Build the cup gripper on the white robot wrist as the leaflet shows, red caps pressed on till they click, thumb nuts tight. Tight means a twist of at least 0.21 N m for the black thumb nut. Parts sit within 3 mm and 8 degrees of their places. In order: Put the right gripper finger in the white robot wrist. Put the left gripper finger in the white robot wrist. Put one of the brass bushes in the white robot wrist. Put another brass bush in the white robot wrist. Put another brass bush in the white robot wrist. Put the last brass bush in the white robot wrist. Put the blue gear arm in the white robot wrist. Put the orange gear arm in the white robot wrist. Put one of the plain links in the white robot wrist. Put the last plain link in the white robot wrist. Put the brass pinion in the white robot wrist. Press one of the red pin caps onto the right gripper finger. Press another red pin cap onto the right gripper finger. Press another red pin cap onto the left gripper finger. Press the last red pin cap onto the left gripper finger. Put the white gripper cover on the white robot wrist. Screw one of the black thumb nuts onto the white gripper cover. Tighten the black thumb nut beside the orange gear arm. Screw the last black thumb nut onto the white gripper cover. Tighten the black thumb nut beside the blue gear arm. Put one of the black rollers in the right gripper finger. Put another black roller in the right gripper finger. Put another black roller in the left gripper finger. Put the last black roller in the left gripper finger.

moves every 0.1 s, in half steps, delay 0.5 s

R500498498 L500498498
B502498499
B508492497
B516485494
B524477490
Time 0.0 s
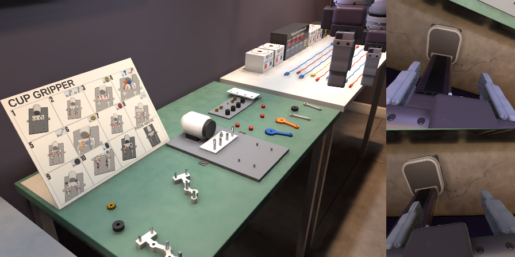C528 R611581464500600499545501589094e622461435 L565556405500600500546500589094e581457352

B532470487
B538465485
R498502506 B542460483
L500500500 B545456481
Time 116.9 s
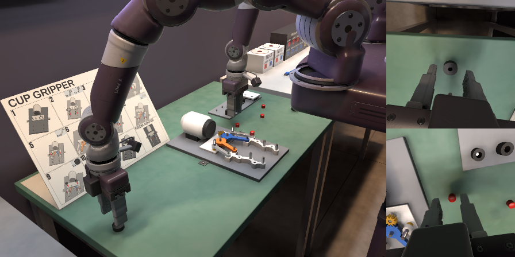C528 R531633523500600500560500580031e555511513 L449633394500600500429500571044e488518401

R504514500
hold
R502498500
hold
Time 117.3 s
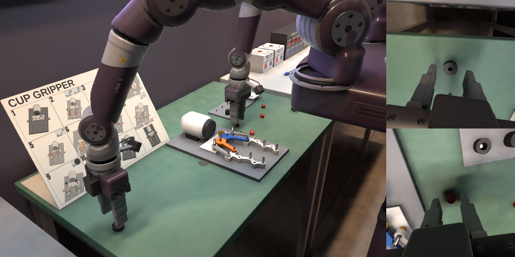C528 R534641521501600499560500580031e553517513 L449633394500600500429500571044e488518401

R502498500500500500468
hold
hold
hold
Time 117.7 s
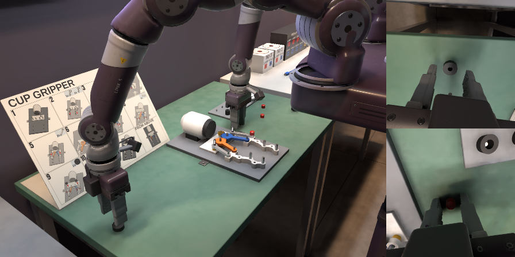C528 R534644521500600499560500580031e553519513 L449633394500600500429500571044e488518401

hold
hold
R502478498
R502458490
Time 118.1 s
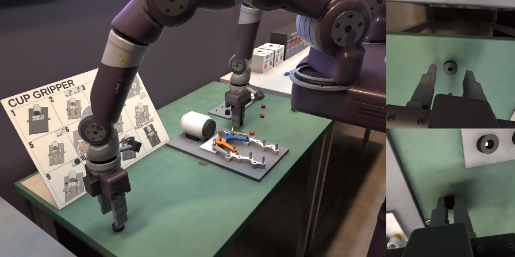C528 R534644520500600499560500580013e553519513 L449633394500600500429500571044e488518401

R508454464
R509458436500500500500
R510460416
R510460406
R511460404
R510464406
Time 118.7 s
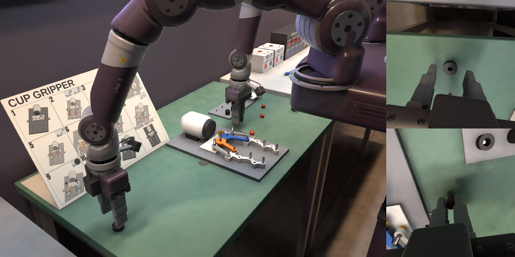C528 R534637517500600500560500580013e554512510 L449633394500600500429500571044e488518401

R510482416
R509500432
R506520458
R503534480
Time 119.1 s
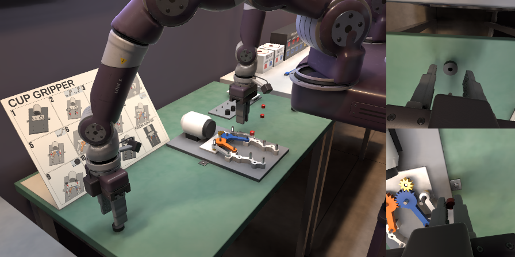C528 R535628498500600501560500580013e555503495 L449633394500600500429500571044e488518401

R504526494
hold
hold
hold
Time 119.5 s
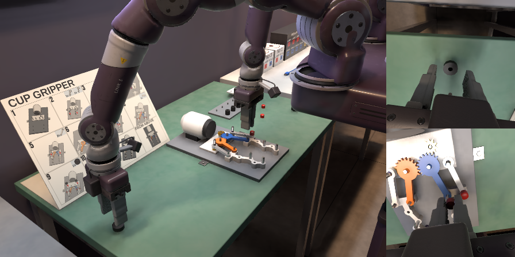C528 R537628483500600501560499580013e555502484 L449633394500600500429500571044e488518401

R502502500
R502506500
R502506500
R502504502
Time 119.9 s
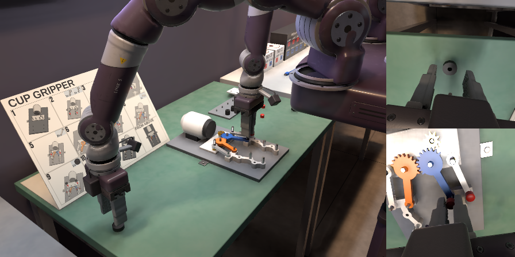C528 R537631483500600500560500580013e554505484 L449633394500600500429500571044e488518401

R504504502
R504506500
hold
hold
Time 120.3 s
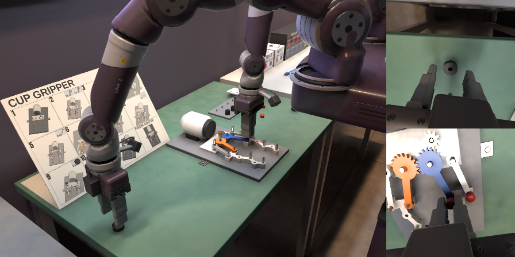C528 R537632483500600500560500580013e553506484 L449633394500600500429500571044e488518401

hold
R502504500
R502510500
R504510500
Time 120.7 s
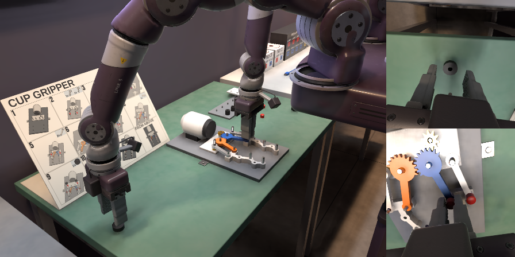C528 R537633483500600500560500580013e553507484 L449633394500600500429500571044e488518401

R504510500
hold
hold
R504504500
R504498500
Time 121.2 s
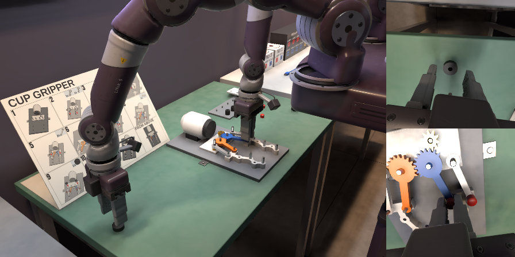C528 R537634483500600500560500580013e552509484 L449633394500600500429500571044e488518401

R504496500
R504492500
hold
hold
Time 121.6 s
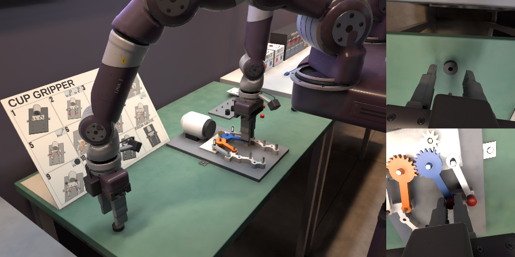C528 R537634483500600500560500580013e552509484 L449633394500600500429500571044e488518401

hold
R502502500
R502504500500500500510
R504502500500500500507
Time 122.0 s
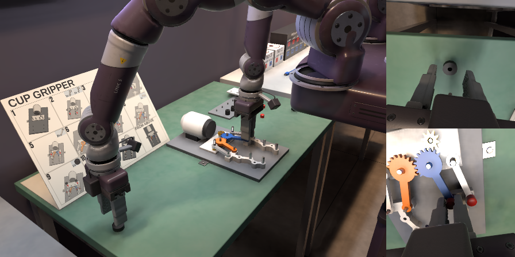C528 R537634483500600500560500580013e553508484 L449633394500600500429500571044e488518401

hold
hold
R502500502
hold
hold
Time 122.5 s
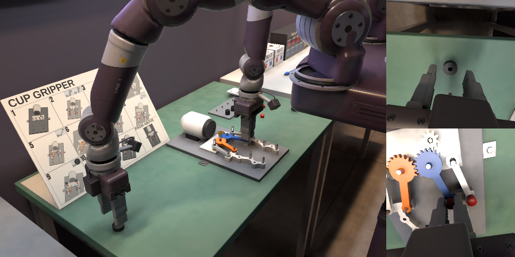C528 R537634483500600500560500580023e552509484 L449633394500600500429500571044e488518401

hold
R504478500
R504456502
R509450518
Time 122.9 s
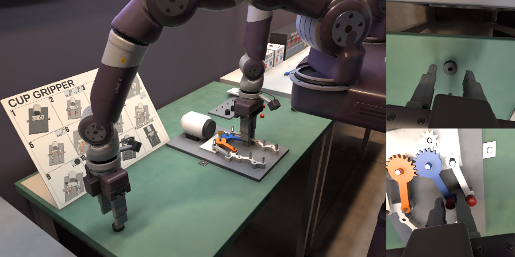C528 R537635483500600500560500580020e552509484 L449633394500600500429500571044e488518401

R516456539500500500511
R523474565
R530496586
R533506596
R535508598
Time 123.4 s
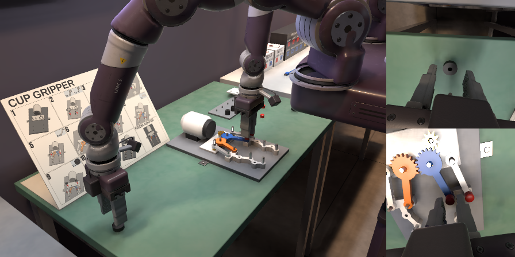C528 R537629483500600500560500580020e555502485 L449633394500600500429500571044e488518401

R535508598
R537508598
R537508600
R537508598
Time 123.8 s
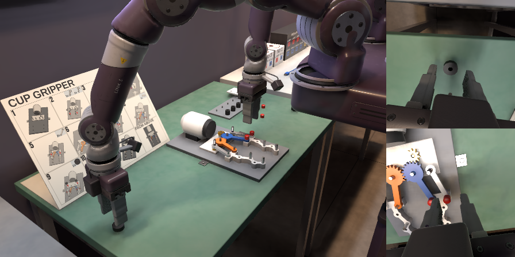C528 R542625498500600499560500580031e558499499 L449633394500600500429500571044e488518401

R535510596
R532514588
R523522559
R514528533
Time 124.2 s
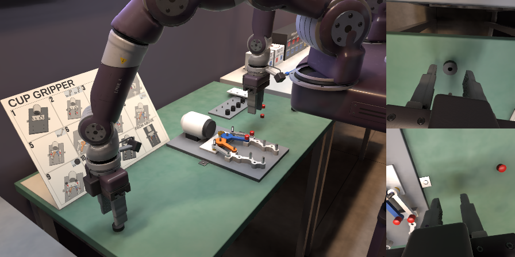C528 R548626517500600499560501580031e562500512 L449633394500600500429500571044e488518401

R507520514
hold
R504500500502500500500
hold
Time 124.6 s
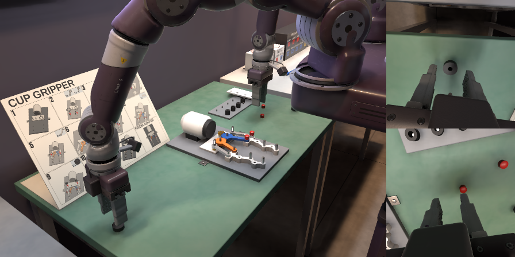C528 R555629538500600499560501580031e569505529 L449633394500600500429500571044e488518401

hold
R510510492
R517522487
R517534487
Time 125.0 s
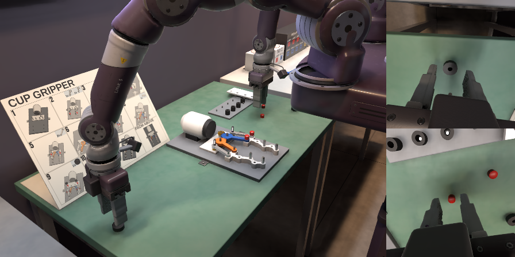C528 R556633541500600499560500580031e569507530 L449633394500600500429500571044e488518401

R512538493
R508534496
R504526498
R504514500
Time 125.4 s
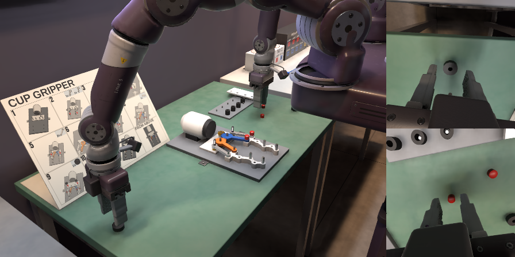C528 R557635540500600500560500580031e568509530 L449633394500600500429500571044e488518401

hold
hold
R502498500
R502498500500500500468
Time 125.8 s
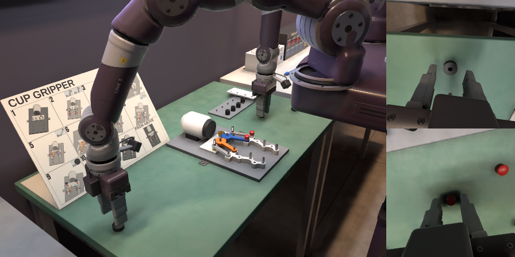C528 R559642538500600500560500580031e567516531 L449633394500600500429500571044e488518401

hold
hold
hold
hold
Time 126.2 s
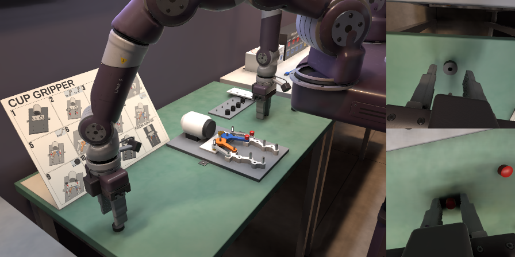C528 R559643538500600500560500580031e567517532 L449633394500600500429500571044e488518401

hold
R500478498
R498458490
R486458465
R473466439
R464474418
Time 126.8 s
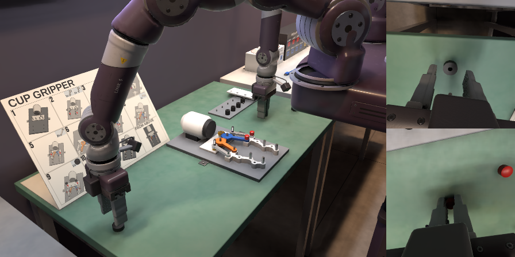C528 R559643538500600500560500580014e567517532 L449633394500600500429500571044e488518401

R456480408
R455482404
R455482404
R454482406
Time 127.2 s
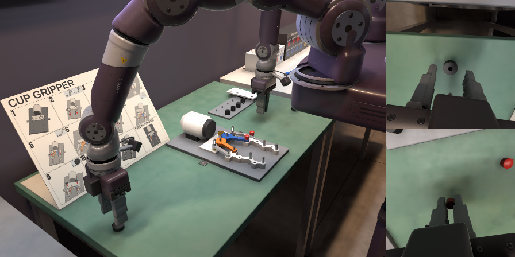C528 R556635531500600500560500580014e565509525 L449633394500600500429500571044e488518401

R454480406
R455480404
R455482402498500502500
R457484402
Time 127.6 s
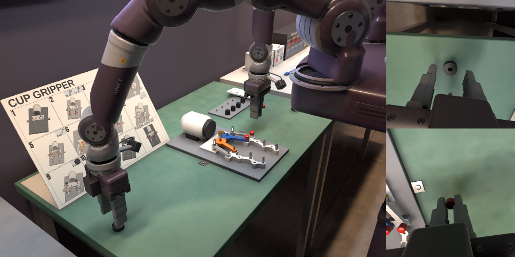C528 R546631510500600500560500580014e555504508 L449633394500600500429500571044e488518401

R457484402
R460490410
R466502422
R478520449
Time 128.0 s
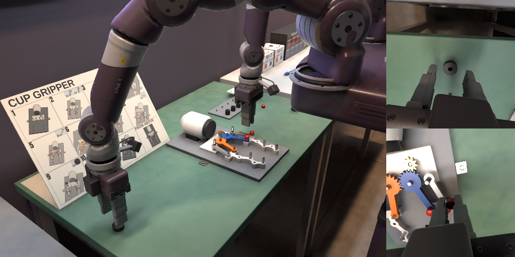C528 R536627490500600501560499580014e552502489 L449633394500600500429500571044e488518401

R489532475
R498524492
hold
hold
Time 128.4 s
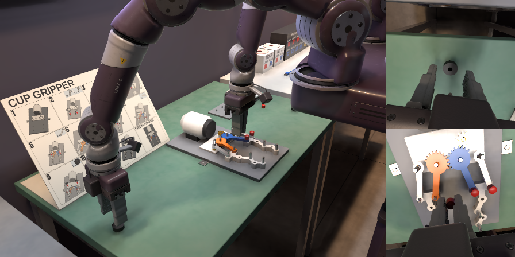C528 R527626471500600501560499580014e551503475 L449633394500600500429500571044e488518401

hold
R502502500
R500506500
R500506502
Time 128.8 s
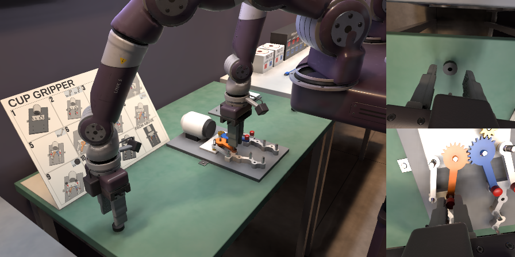C528 R525631468500600500560500580014e550508473 L449633394500600500429500571044e488517401

R502504502
R504504500
R504506500
hold
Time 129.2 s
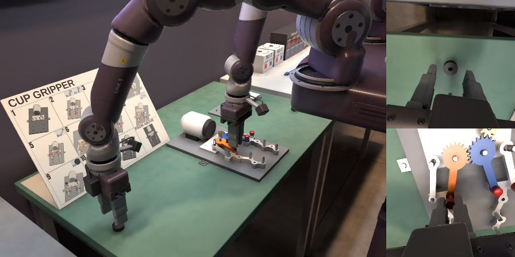C528 R525632468500600500560500580014e550509473 L449633394500600500429500571044e488518401

R502500500
hold
hold
R504504500
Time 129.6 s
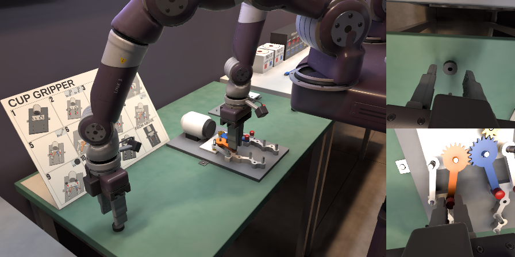C528 R525633468500600500560500580014e549510473 L449633394500600500429500571044e488518401

R504510500
R502510500
R502510500
hold
hold
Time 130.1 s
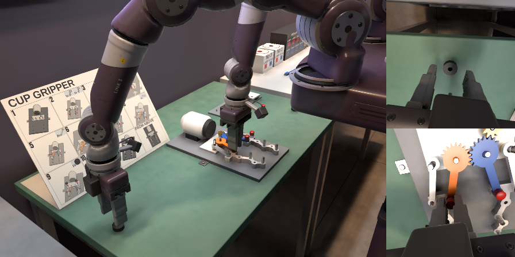C528 R525634468500600500560500580014e549510473 L449633394500600500429500571044e488518401

R502504500
R502500500
R502496500
R502494500
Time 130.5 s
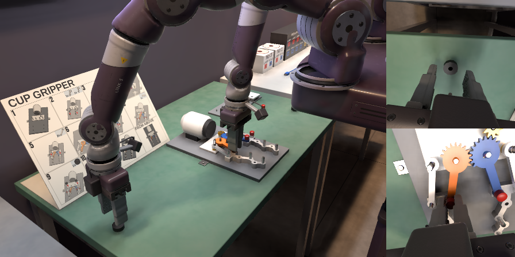C528 R525634468500600500560500580014e549511473 L449633394500600500429500571044e488518401

hold
R504494500
hold
hold
R502502500
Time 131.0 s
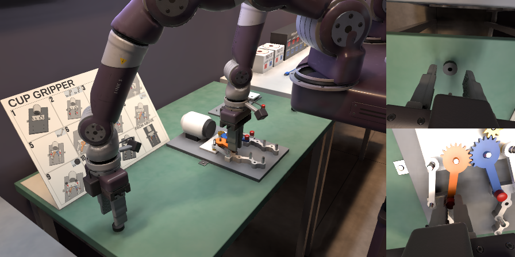C528 R525634468500600500560500580014e549511473 L449633394500600500429500571044e488518401

R502504500500500500510
R504502500
R504500500
hold
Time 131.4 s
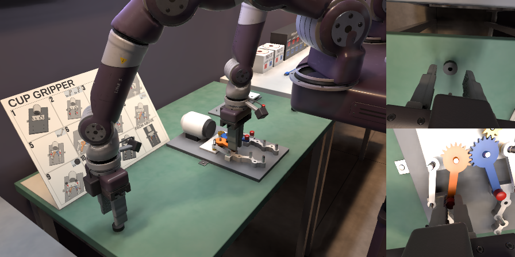C528 R525634468500600500560500580014e549510473 L449633394500600500429500571044e488518401

hold
R502476500
R504454504
R511450523
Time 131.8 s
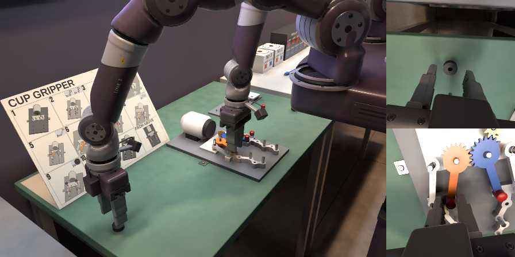C528 R525634468500600500560500580024e549511473 L449633394500600500429500571044e488518401

R520458547500500500508
R531478574
R538496592
R539504600
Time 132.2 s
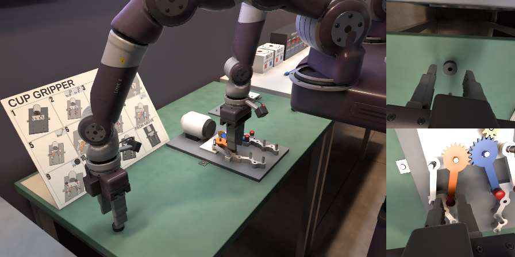C528 R525630468500600500560500580024e550507473 L449633394500600500429500571044e488518401

R541504602
R543504602
R543504600
R543504602
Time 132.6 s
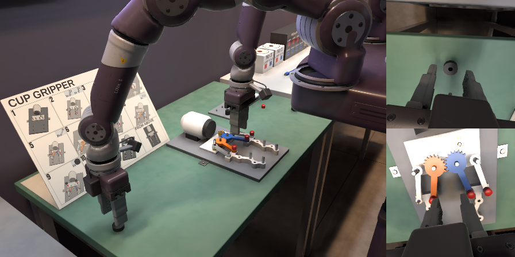C528 R531624482500600499560501580032e552500484 L449633394500600500429500571044e488518401

R543506602
R543504602
R543504602504500498500
R541504604
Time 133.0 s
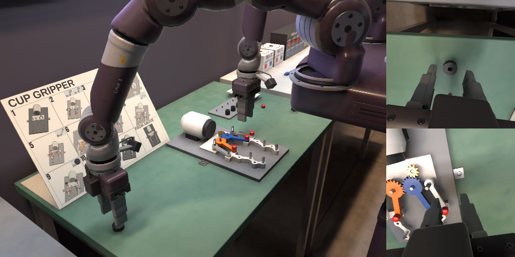C528 R539625504500600499560501580032e555500501 L449633394500600500429500571044e488518401

R541504604
R541504604
R543506602
R539506598
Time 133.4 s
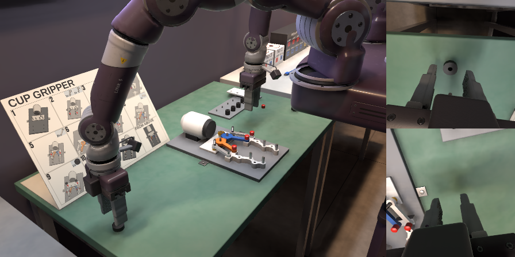C528 R547626526500600499560501580032e562501519 L449633394500600500429500571044e488518401

R538510590
R527520565
R516530535
R507522514
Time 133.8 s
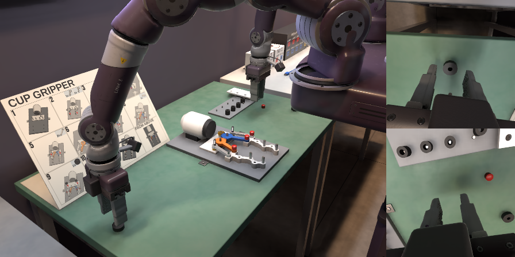C528 R555627548500600499560501580032e570503534 L449633394500600500429500571044e488518401

hold
hold
R502498500
R504500500
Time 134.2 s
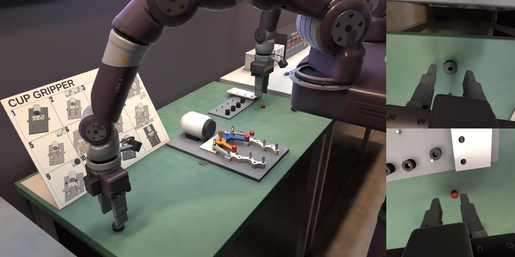C528 R561632562500600499560501580032e576509543 L449633394500600500429500571044e488518401

R510510494
R515522487
R515532487
R512538491
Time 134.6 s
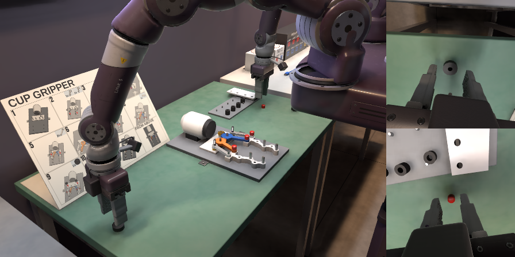C528 R561633562500600500560500580032e576510543 L449633394500600500429500571044e488518401

R508534494
R504524498
R502512500
hold
